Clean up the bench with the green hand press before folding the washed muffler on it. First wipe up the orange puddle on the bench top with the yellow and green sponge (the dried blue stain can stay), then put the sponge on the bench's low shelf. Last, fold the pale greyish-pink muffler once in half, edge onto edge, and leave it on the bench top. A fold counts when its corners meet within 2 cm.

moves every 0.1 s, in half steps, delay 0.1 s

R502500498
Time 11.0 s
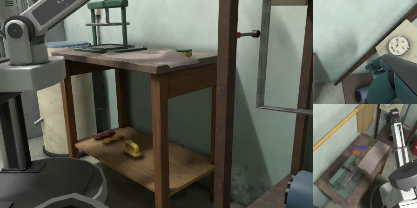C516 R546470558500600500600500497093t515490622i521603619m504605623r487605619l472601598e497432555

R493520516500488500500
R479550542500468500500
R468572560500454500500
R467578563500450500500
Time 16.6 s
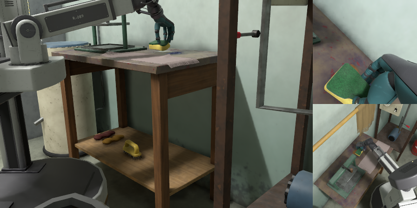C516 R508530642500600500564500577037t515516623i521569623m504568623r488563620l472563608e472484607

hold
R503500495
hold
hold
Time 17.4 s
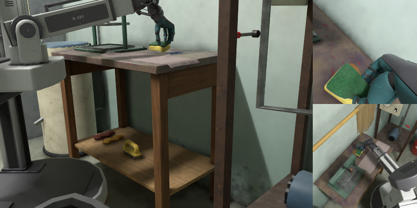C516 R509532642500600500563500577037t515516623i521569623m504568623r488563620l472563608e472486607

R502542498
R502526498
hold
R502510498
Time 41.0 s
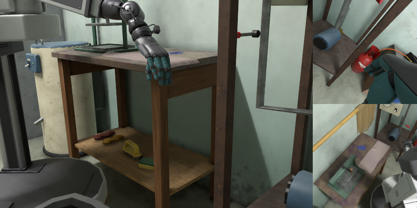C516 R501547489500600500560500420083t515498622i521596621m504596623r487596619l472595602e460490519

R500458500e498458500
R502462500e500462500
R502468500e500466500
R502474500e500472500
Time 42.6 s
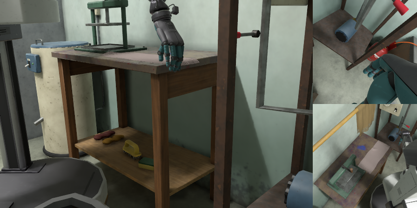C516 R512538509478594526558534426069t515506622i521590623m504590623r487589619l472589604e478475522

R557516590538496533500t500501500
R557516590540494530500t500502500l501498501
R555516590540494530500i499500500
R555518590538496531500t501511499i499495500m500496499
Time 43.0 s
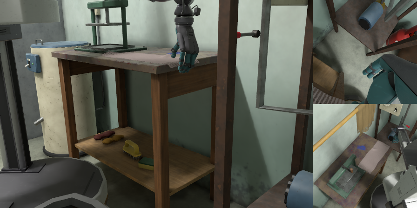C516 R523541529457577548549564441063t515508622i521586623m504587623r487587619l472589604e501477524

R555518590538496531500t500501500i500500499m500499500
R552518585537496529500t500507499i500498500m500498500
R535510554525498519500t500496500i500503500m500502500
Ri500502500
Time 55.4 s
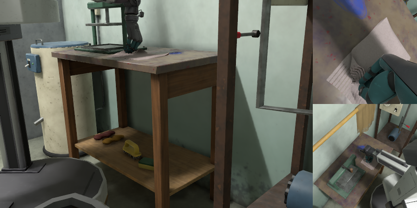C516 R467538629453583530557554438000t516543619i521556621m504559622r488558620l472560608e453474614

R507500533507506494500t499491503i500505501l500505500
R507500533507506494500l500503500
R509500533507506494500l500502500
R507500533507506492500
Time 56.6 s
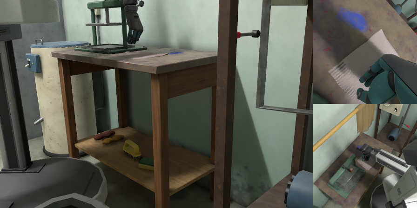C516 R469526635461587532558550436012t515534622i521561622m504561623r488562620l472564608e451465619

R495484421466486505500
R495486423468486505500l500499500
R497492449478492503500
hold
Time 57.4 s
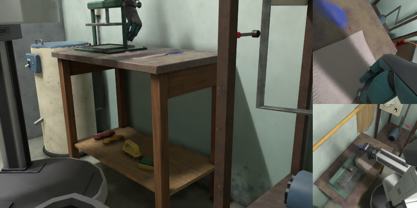C516 R468523618457590507562535430012t515534622i521561623m504561623r488562620l472565608e450463616

R510516506495544487500t500491500i500509500m500509500r500508500l501507500
R510520506495554485500t500489500i500511500m500511500r500509500l501509499
R509518502493556485500t500489500i500511500m500511500r500510500l500509499
R506518501491558486500t500489500i500511500m500510500r500511500l500509499
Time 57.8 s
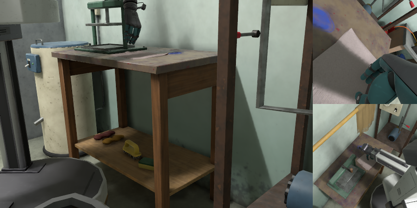C516 R470526620469594516541528413032t515524622i521571623m504571623r488571620l473574608e451465619

R502516500489556486500m500507500l500507499
R498516498487556487500
R493514497487556489500
R489514496486554491500
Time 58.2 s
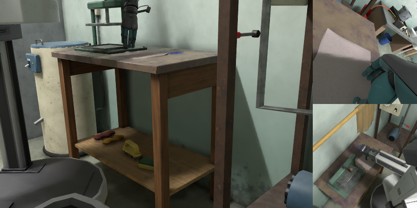C516 R470530620486598516503517402049t515516622i521580623m504580623r488580620l473582606e453469623

R485512497484554493500
R480512500484554493500
R476510501485554495500
R470508505483554498500
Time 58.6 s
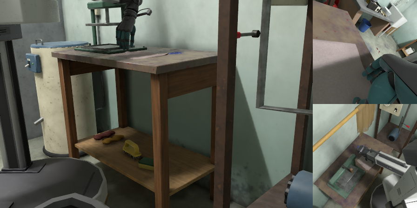C516 R466533620498600508465507407050t515515622i521580623m504580623r488580620l473582606e455474627

R471510508484552500500
R481522506490532500500
R494534501
R502534498
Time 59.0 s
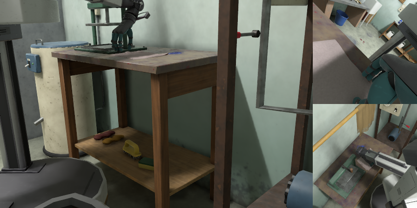C516 R461536621500600499439499421050t515515622i521580623m504580623r488580620l473582606e457478630

R502526500
R502516500
R502512500
R502514500
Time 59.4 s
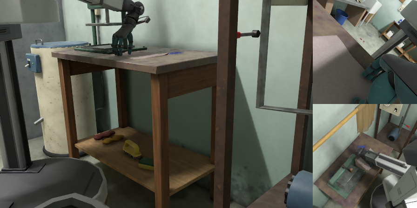C516 R461540621500600499439499421050t515515622i521580623m504580623r488580620l473582606e458483630

hold
hold
R502512498t500502501i500496500m500497501r500496500l500497501
R499512496t500504501i500495500m500496501r500495500l500495501
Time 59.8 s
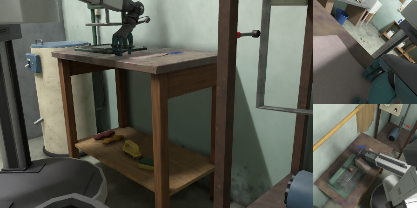C516 R461540621500600499439499421050t515515622i521580623m504581622r488580620l473582606e458483630

R499510494498500502500i500495500r500495500
R499510494t501500500i500495500m500495500r500495500l500495501
R499510494t500501500i500496500m500495500
R497510495m500495500
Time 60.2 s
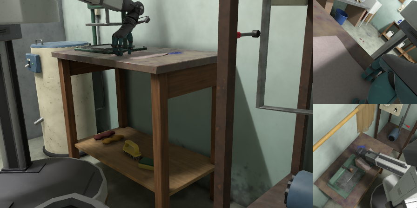C516 R461540620499600499439499421047t515513622i521574623m504577623r488574620l473576607e458482630

Rt501517497i500493499m500496499r500497500l500497500
Rt503534490i500484497m500492498r500496500l500496500
Rt505545483i499478495m500488497
Rt504532487m500489498r500496500l500496500
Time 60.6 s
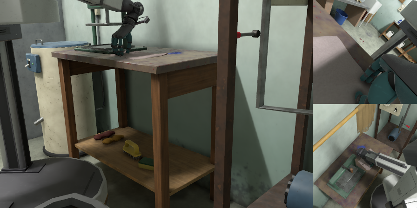C516 R460541620499600499439498421017t516534618i521563621m504571621r488570620l473571608e457483629

Rt501509498i500491498m500492499r500494500l500494500
Rt500500502i500494499m500495501r500492500l500492500
R502504500500500500500t499498503r500493500l500493500
Rt499496503i500495499r500494500l500495500
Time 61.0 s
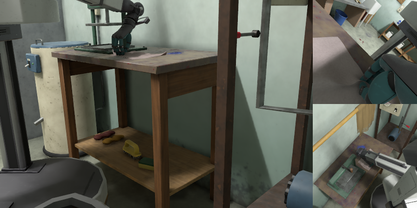C516 R460541620499600498439498421001t517545615i521558621m504563621r488563620l472564608e457483630

Rt499495503i500497500l500496500
Rt499494503i500499500m500499501r500497500
Rt499493503i500501500l500498500
Rt499495502i501500500m500498501r500497500l500497500
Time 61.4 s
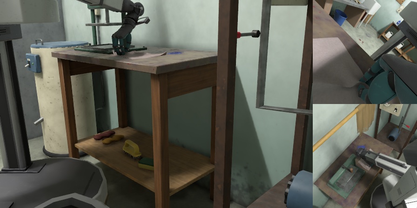C516 R460541620498600498439497421005t516539619i521556621m504562621r488558620l472559608e457483630

Rr500497500l500497500
Rt500498501
Rt500498501i500501500
Rt500495502i500504501m500503502r500503500l500503500
R502506498t499488502i500513502m500511502r499511501l499512501
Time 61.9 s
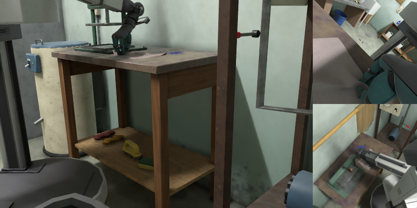C516 R460541620498600498439497421007t516536620i521556621m504560622r488555620l472556607e457483630

R501504496502500498500t499481502i500520502m500518501r500522501l499521500
R498504492t499480502i499517501m500519501r500523500l500520499
R496506491t500481501i499518499m500518501r500515499
R496506491502500500500t500483500i500515498m500513500l501507499
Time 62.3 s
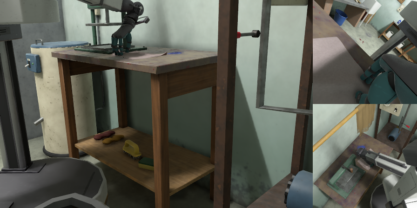C516 R460540619499600498439498421032t515525621i521571624m504573622r487574621l471575608e457483629

R498506492t500484500i500513497m500509500
Rt500486501i500510498m500506500
Rt501510500i500502500m500495500
R502504500t503528494i500487501m500488499
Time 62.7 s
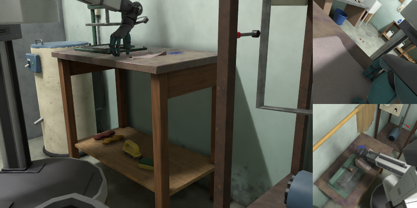C516 R459541618500600499439499421057t515514621i521585622m504586623r487580620l472582606e456483627

Rt504540487i500478500m500484497
Ri500481499m500488498r500499499l500499500
Rt502518492i500483497m500489498r500497499l500497501
Rt500503501i500488497m500489499r500494500l500494501
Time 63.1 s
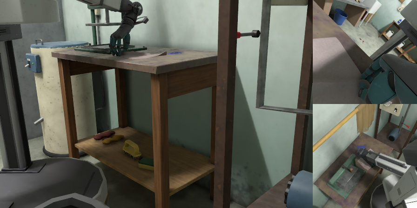C516 R459541618500600499439499421007t518548611i521570623m504571621r487580620l472582606e456483628

Rt498494506i500496498m500493500r500491500l500491501
Rt498489508i500499500m500496501r500489500l500490501
Rt498489507i500502501r500489500l500490500
Rt499491504i500504501m500499501l501493500
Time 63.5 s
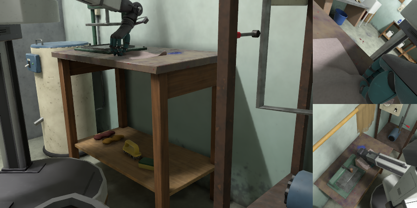C516 R459541618499600499439499421004t517545616i521564621m504563621r487569619l472571608e456483628

Ri500503501m500499501r500495500l501495500
Rt499496502r500497500l500497500
Rt499496502i500503500
R502500498t499496502i500503500l500498500
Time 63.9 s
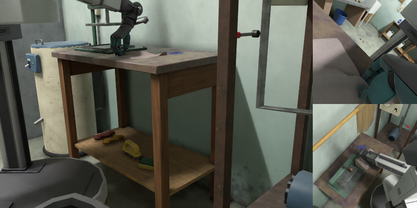C516 R459541618500600499439499421010t516539619i520565622m504562622r487563619l473565608e456483628

R502498498r500499500
R502494500t499495502
R502490500i500501501
R500480498503500497500t500494502m500503501r500502500l500502500
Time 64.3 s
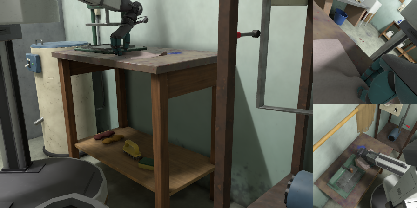C516 R459540618500600499439499421015t515535621i521568622m504562622r487561619l473563608e456482628

R499468496507498494500t500492501i500501501m500507501r500508500l500509500
R499456496511494493500t500489500i501504500m500510500r500512500l500511500
R501448496514490491500t500488500i501507500m500511500r500513500l500512499
R502460498510492492500t500488500i500510500m500511500r500512500l500512498
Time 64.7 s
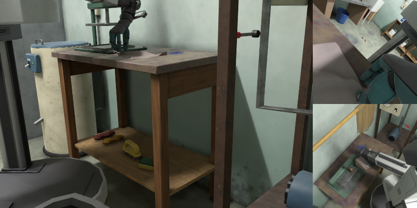C516 R459534618503600503441504420027t515527622i521569623m504568623r487568620l472570608e453475625

R502482498i500508500m500508500
Rt500495500l500504499
Rl500499500
hold
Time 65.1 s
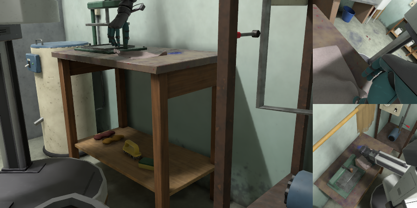C516 R459528618506599508444510418049t515516622i521580623m504580623r487580620l472581606e450470623

R518504515
R540508540500502502500
R555510555500504502500
R558510559502506500500
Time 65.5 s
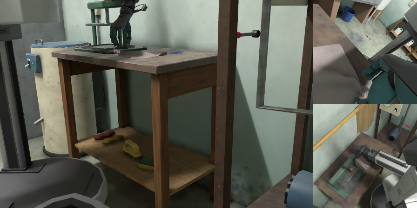C516 R463529622506600508443510418050t515515622i521580623m504580623r487580620l472580606e454471627

R556512557
R553512554502504500500
R545516543
R534522531
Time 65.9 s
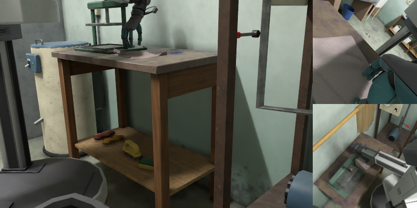C516 R474532635506600508440510420050t515515622i521580623m504580623r487580620l472580606e467473639

R523526520
R517526513
R510522506
R504514501
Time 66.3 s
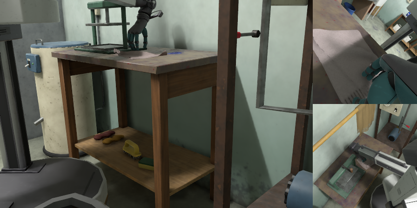C516 R480538640506599508440510421050t515515622i521580623m504580623r487580620l472580606e473479644

R507506503
R514502509500502500500
R518500515
R518498515
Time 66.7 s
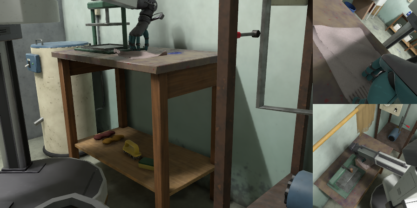C516 R482539642506599508439510421050t515515622i521580623m504580623r487580620l472580606e475480646

R512498510
R507500503
hold
hold
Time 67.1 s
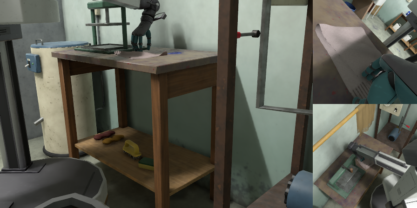C516 R484539644506599508439510421050t515515622i521580623m504580623r487580620l472580606e477480648

hold
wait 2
R509498504
R515498511
R517500513
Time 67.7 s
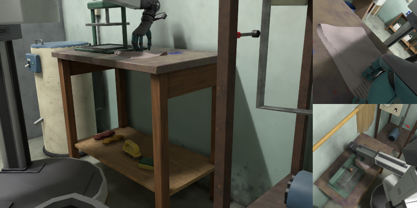C516 R485539644506599508439510421050t515515622i521580623m504580623r487580620l472580606e477480648

R517500513
R517500513
R517500511
R512500506
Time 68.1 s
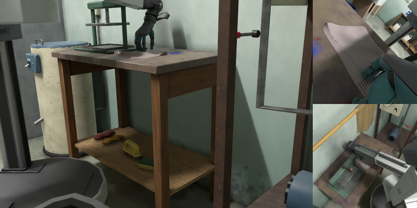C516 R489539648506599508439510421050t515515622i521580623m504580623r487580620l472580606e481480652

hold
hold
hold
R484494485
R469490470
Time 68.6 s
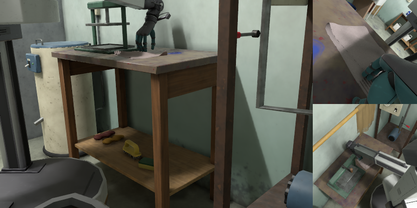C516 R489539648506599508439510421050t515515622i521580623m504580623r487580620l472580606e482480652

R455494457
R453500455
R471506470
R492510490
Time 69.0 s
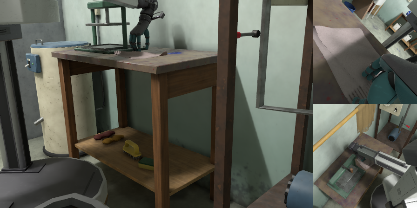C516 R481538641507599508439511421050t515515622i521580623m504580623r487580620l472580606e473479645

R509508502
R514502509
R517500511
R519500510
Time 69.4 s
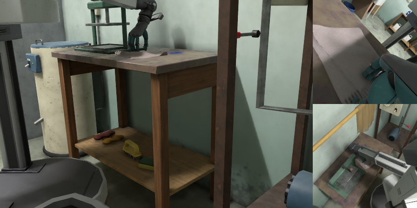C516 R480540640506599508439510421050t515515622i521580623m504580623r487580620l472580606e473480644

R519500510
R516500509
R512500506
hold
